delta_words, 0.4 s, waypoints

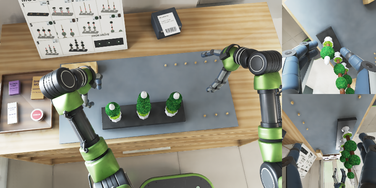R 252 876 395, -50 86 -5, 11 0 -99, 126, tips 0 -74 145, 12 73 146, -12 73 147. L -177 857 298, 9 99 -7, 48 2 88, 50, tips 0 34 146, 12 -33 147, -12 -33 146. Camera 1082, -1 94 33, 100 1 0

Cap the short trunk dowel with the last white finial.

R left 1 close 1t500501500i500500500m500500500 L left 63 up 13 away 38 tipnear 6 tipright 14 open 72t500538500i500463500m500460500
